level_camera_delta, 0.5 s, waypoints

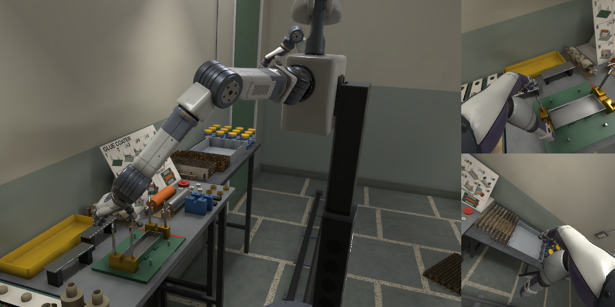R 209 186 1912, 0 100 0, -91 0 40, 96, tips 15 -12 123, 21 106 124, 4 106 125, -13 107 122, -28 104 102. L -296 524 983, 13 90 41, 95 0 -31, 96, tips 15 10 124, 21 -104 125, 4 -104 126, -12 -104 122, -28 -103 103. Base. Camera 701, 1 30 95, 100 -4 0

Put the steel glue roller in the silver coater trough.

R500500500 L501485502500500500477t500487501i500514501m500513500r500514500l500510505 B500500500
